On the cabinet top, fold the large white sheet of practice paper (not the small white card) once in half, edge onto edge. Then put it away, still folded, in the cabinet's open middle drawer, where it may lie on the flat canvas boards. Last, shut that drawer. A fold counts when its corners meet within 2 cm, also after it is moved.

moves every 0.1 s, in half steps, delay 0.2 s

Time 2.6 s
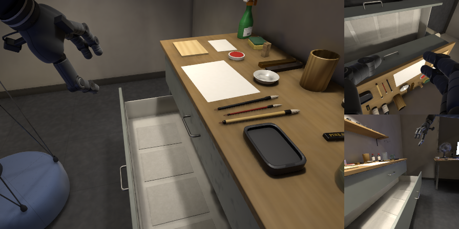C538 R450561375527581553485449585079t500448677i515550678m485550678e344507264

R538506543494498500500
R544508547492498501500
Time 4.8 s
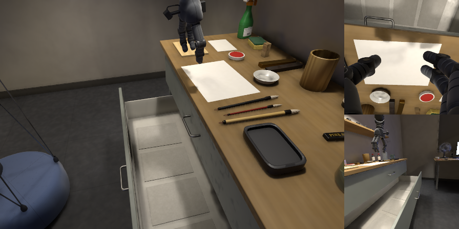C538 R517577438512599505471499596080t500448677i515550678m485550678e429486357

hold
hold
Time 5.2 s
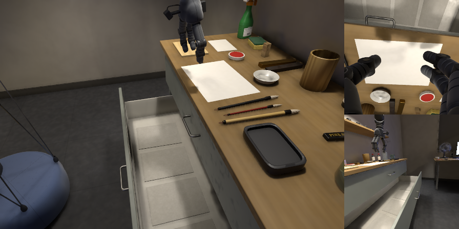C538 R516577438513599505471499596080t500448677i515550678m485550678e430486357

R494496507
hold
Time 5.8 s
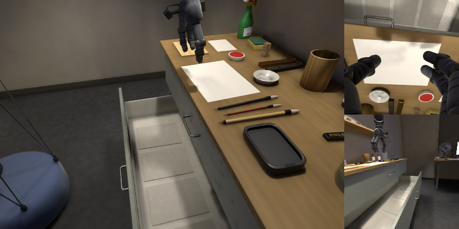C538 R516577439513599505471499596080t500448677i515550678m485550678e430486358

R551534514e514476563
R564542515500500500500e519478585
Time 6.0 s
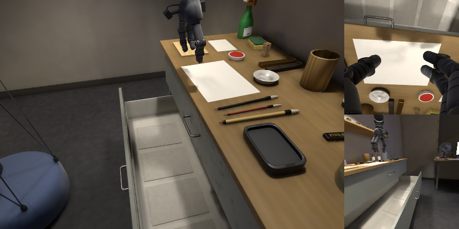C538 R518579440513599505471499596080t500448677i515550678m485550678e430485360

R566542515
R563542514502498499500
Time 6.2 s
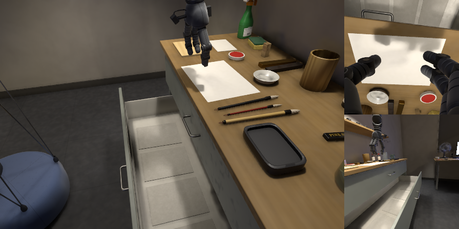C538 R525584441512599505471499596080t500448677i515550678m485550678e432482368

R561540513
R549540509
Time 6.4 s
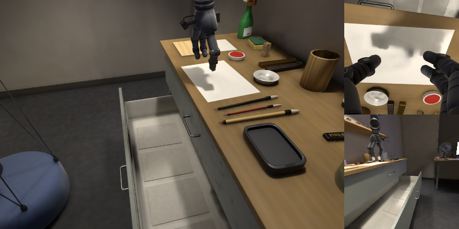C538 R532589443511599506470498595080t500448677i515550678m485550678e433483378

R533538508499500498500
R515534505
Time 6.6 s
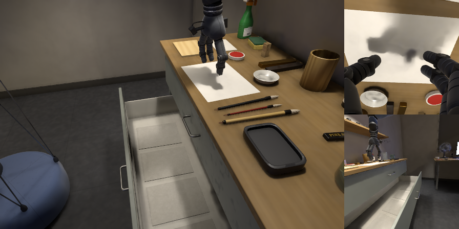C538 R538593444511599507470497595080t500448677i515550678m485550678e433485389

R503530503
R498530501
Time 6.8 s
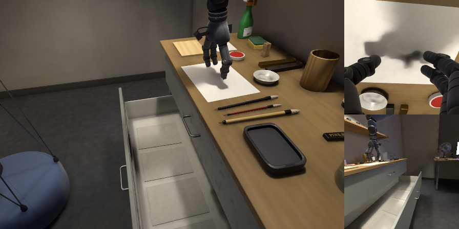C538 R540597445510599506470497595080t500448677i515550678m485550678e433488396

R496530500
R494518500
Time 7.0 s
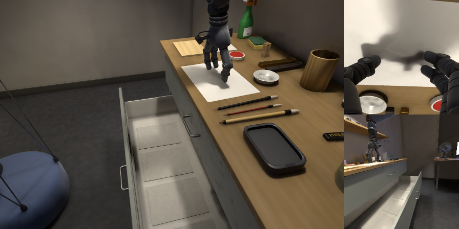C538 R541601445511599506470497595080t500448677i515550678m485550678e432490399

hold
hold
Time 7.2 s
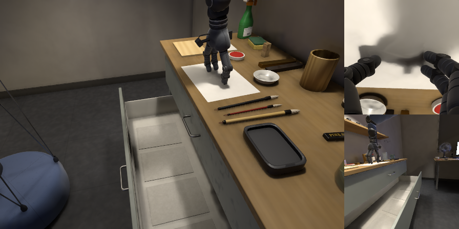C538 R541601445511599506470498595080t500449676i515551678m485550678e432491400

R480512497500500504500t500499500
R465510494497500508500i500500501
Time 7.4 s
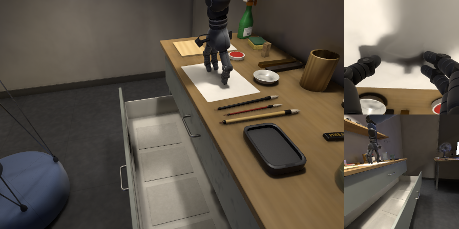C538 R541601445511599506470498595080t500448676i515551677m485550678e432491401

R457510494495500510500
R457510494495500510500
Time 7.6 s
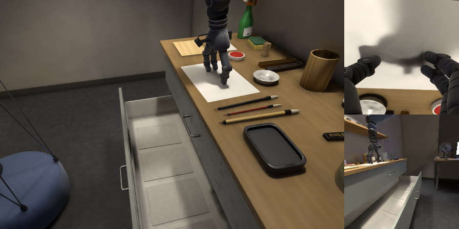C538 R538602444509600505470498595080t500448676i515550677m485550678e432490401

R457510494494500511500
R458510493494500511500e494502535
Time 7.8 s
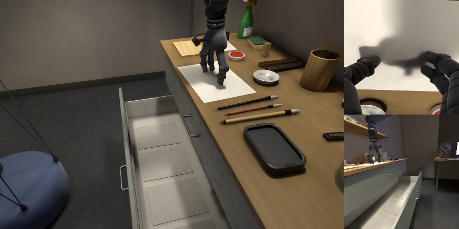C538 R535602443505600503470498595081t500447676i515550678m485550678e432490400

R469508497497500508500t500501501
R480508497
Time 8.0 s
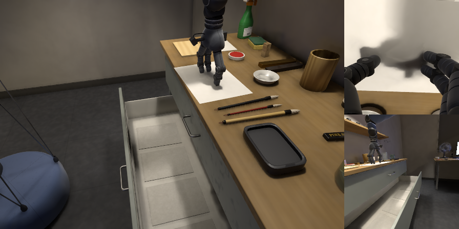C538 R532602443502600502470499595081t500447676i515550677m485550678e432489401

Ri500501501
hold
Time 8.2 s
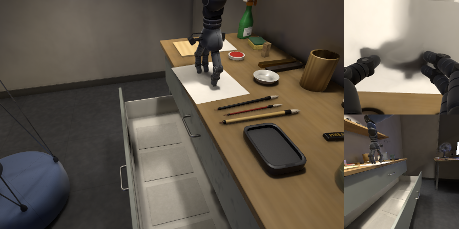C538 R531602442500600501470499595081t500447677i515550678m485551678e432489401

hold
R489506500t500504500i500496501m500496500
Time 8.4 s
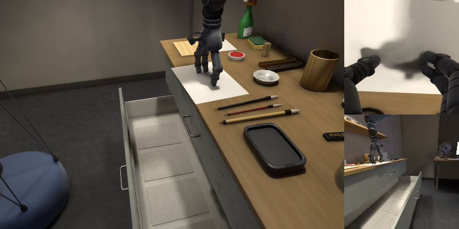C538 R530602442500600501470499595081t500448677i515551678m485551678e432489401

R491504499t500512500i500488500m500488500
Rm500488500e497504520
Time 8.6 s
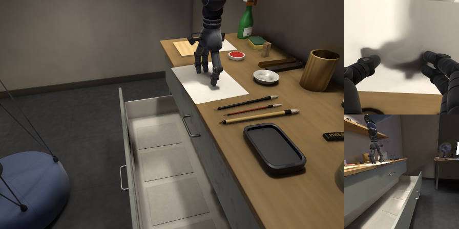C538 R530602442500600501470499595080t500448677i515550678m485550678e432489401

R492506501t500512500i500488500m500488500
R491508504t500512500i500488500m500488500
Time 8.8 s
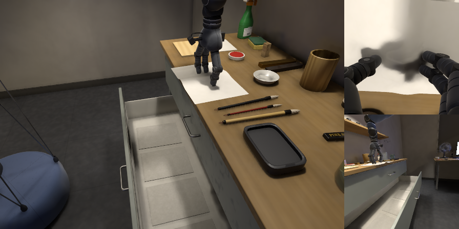C538 R530602442500600501470499596068t500453677i515543678m485542678e432488401

Rt500512499i500488500m500488500
Rt500513499i500488500m500488500
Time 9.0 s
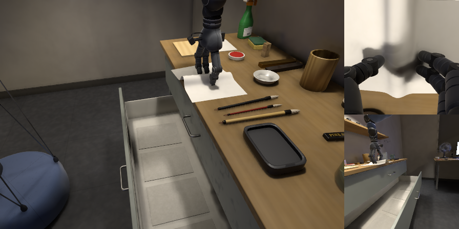C538 R530602442500600500470500595058t500457677i515538678m485537678e432487401

R492506501t500513500i500488500m500488500
Rt500512500i500488500m500488500
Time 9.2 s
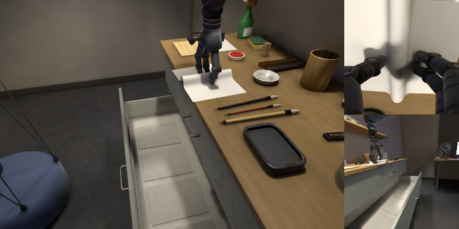C538 R530602442500600500470500595044t500464677i515532678m485529678e432488401

R494504500t500512500i500488500m500488500
Rt500513500i500489500m500495500
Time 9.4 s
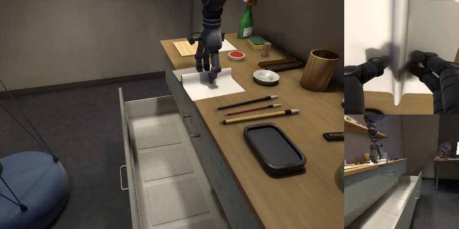C538 R530602442500600500470500596031t500470677i515524678m485522678e432487401

R491502506t500512500i500495500m500495500
R491500504t500505500i500495500m500497500
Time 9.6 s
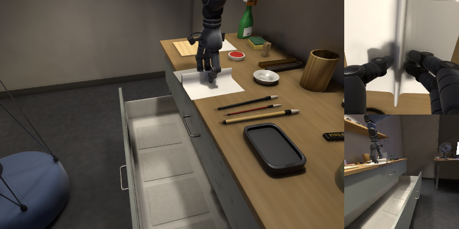C538 R530602442500600500470500595018t500477677i515518678m485516678e432487401

R491498504t500505500
R492492501t500503499i500497499m500498499
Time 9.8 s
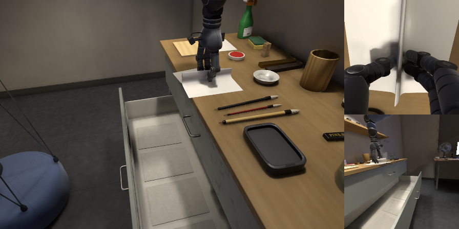C538 R530602442500600500470500595010t500482677i515515678m485515678e432487401

R492486501t500506497i500495498m500496498
R492482501t500507497i500494498m500494498
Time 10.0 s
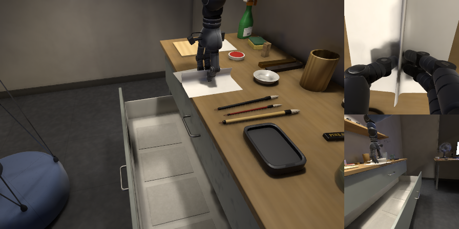C538 R530601442500600501470500595007t500484677i515513678m485514678e433487400

R492482501
R494482500
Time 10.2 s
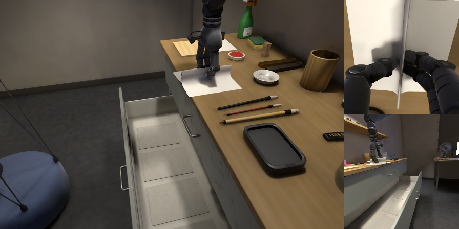C538 R530600442500600501470499595000t500488675i515510677m485511677e433486398

R494482500e502490521
R494480500t500502500e500486517
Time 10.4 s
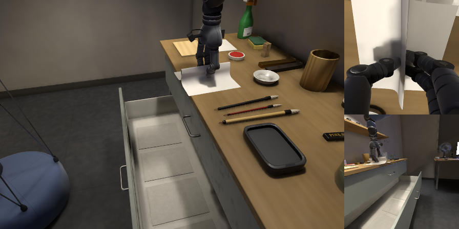C538 R530598442500600501470499595000t500488675i515509677m485510677e433485398

R496478500t500501500i500499500m500499500e500488517
R496478500
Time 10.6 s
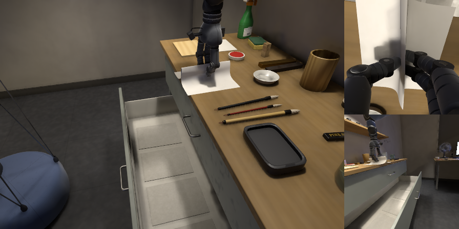C538 R530597442500600501470499595000t500488675i515509677m485510677e433482397

R494480500t500500501m500500501
R494476502t500499500i500500501
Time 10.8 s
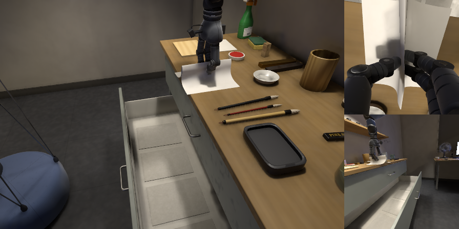C538 R530595442500600501470499595000t500488675i515509677m485510677e434480396

R494476502t500499500
R494474502e501486519
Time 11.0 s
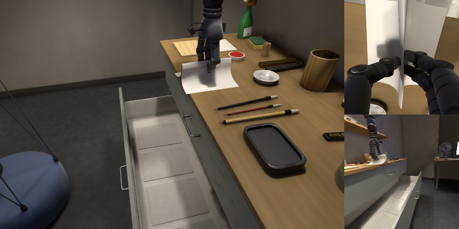C538 R530593442500600501470499595000t500488676i515509677m485510678e434479395

R494474500t500500501e500484515
R494472500t500500501m500501500e499484513
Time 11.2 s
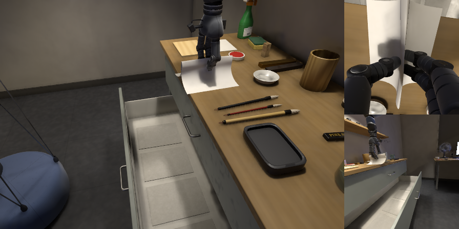C538 R530590442500600501470499595000t500487675i515510678m485510678e434477395

R496472500t500499501e498486518
R496472500t500500501e498486518
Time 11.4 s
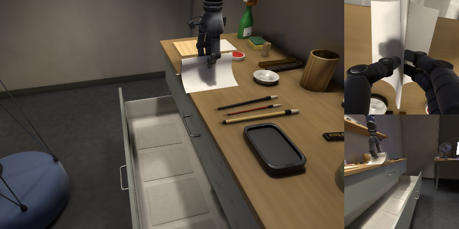C538 R530588442500600501470499595000t500487676i515510678m485510678e434474394

R496468500e500486515
R494466500m500499500
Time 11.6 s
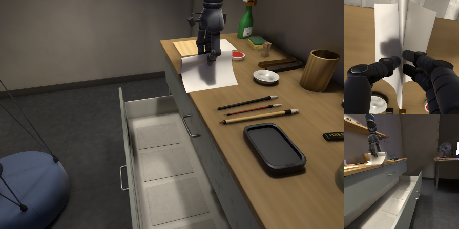C538 R530585442500600501470499596001t500487677i515510678m485511678e434471393

R496466500t500501499
R496466501
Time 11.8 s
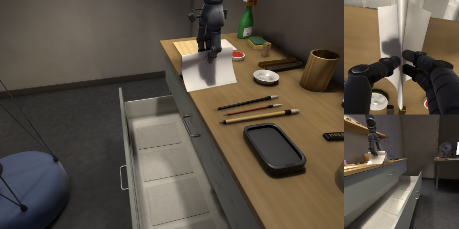C538 R530582442500600501470499595001t500487677i515510678m485511678e434468392

R494466502e498488518
R494478502e502492521
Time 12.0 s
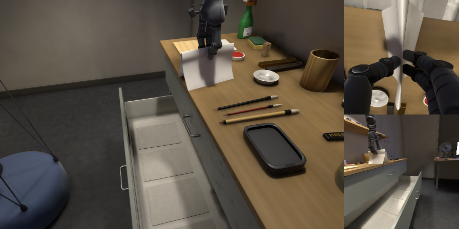C538 R530579442500600501470499595000t500488676i515510678m485510678e434466392

hold
R496496501
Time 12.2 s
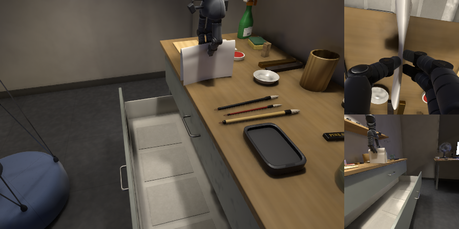C538 R530576442500600501470499596000t500488676i515510678m485510678e434464391

hold
hold
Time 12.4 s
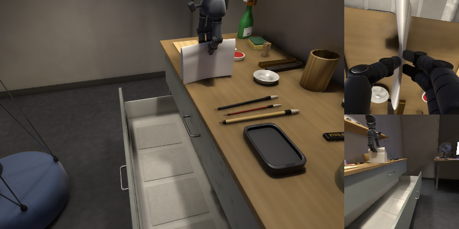C538 R530576442500600501470499595000t500488676i515510678m485510678e434464392

hold
R495496498
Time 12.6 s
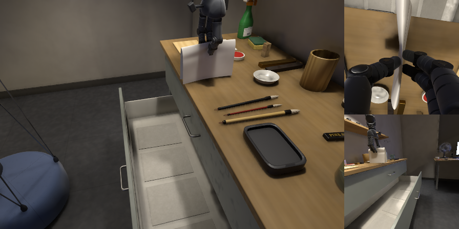C538 R530576442500600501470499595000t500488676i515510678m485510678e434464392

R494494496
hold
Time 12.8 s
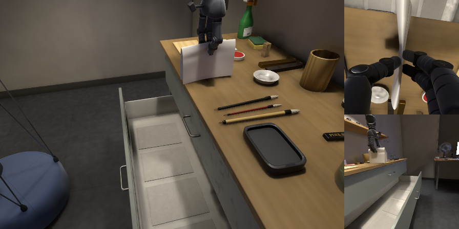C538 R530576442500600501470499595000t500488676i515510678m485510678e434464392

hold
hold
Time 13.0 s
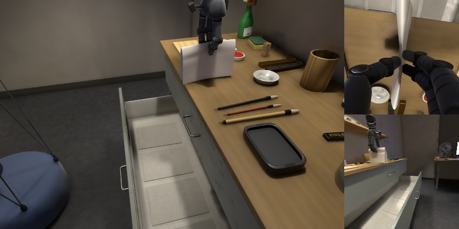C538 R530576441500600501470499596000t500488676i515510678m485510678e434463391

hold
R494496500
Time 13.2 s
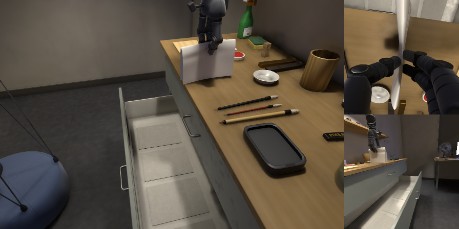C538 R530576441500600501470499595000t500488676i515510678m485510678e434464391

hold
R493496498504506499500
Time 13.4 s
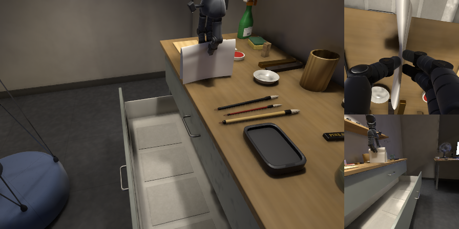C538 R530576442500600501470499595000t500488676i515510678m485510678e434463391

R490496497510518494500
R487494494516528492500
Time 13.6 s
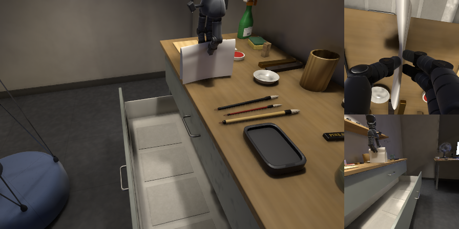C538 R529576442500600502472498596000t500488676i515510678m485510678e434463389

R487492494520530490500
R488492496519532488500
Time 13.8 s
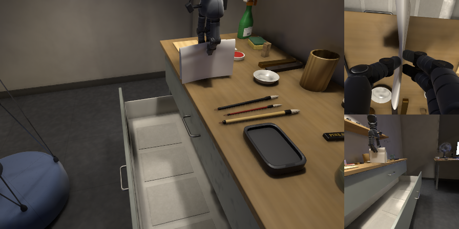C538 R528575441504600506481494598000t500488676i515510678m485510678e434464378

R486492497519532488500
R487492499520532490500
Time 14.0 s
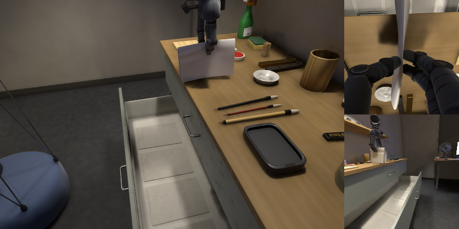C538 R528575441509599512492488599000t500488676i515510678m485510678e433465367

R486492497520532490500
R486496497520532490500
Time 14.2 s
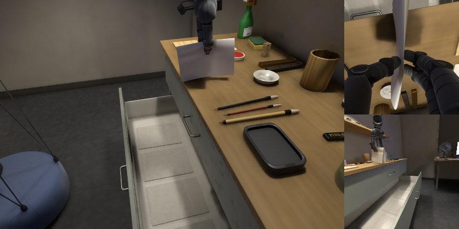C538 R527574440514597518503482598000t500488676i515510678m485510678e431467358

R485500495519532488500e478530427
R486502497519532488500
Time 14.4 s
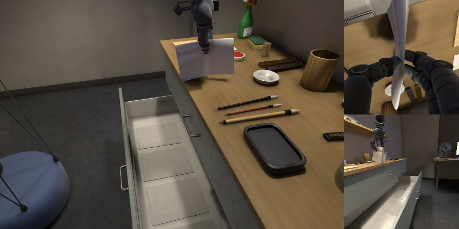C538 R525574440520595522514475596000t500488676i515510678m485510678e428470349

R484502498521530487500
R482506498522530489500
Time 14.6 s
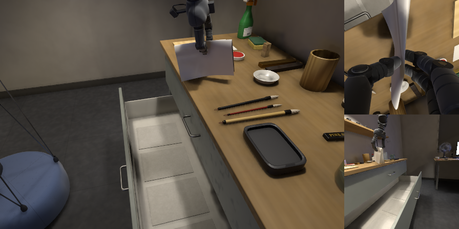C538 R525574440527593525524468592000t500488676i515510678m485510678e426472341

R484504498520532490500
R485506500519532488500
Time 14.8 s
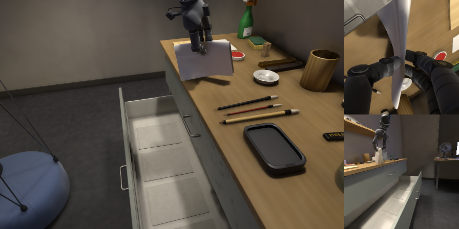C538 R523575439534590529533460586000t500488676i515510678m485510678e423476334

R485504500519532488500
R484506498519532488500e475534458
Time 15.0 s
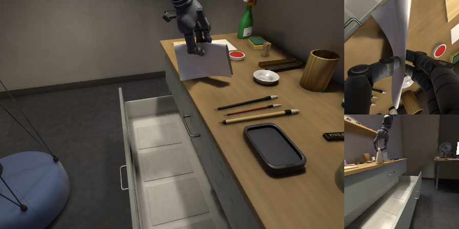C538 R522576439541586530541453578000t500488676i515510678m485510678e420480329

R483504500519532488500e477530464
R482504498519530488500
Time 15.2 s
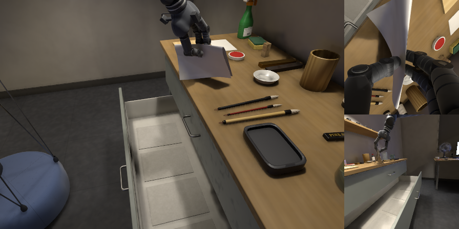C538 R521576439547583531548447570000t500488676i515510678m485510678e418483325

R483506500519530488500
R485506500519532488500
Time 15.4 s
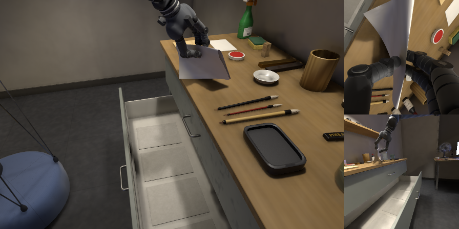C538 R519577439554578530553440560000t500488676i515510678m485510678e415486321

R485506500517532489500
R485504500517532489500
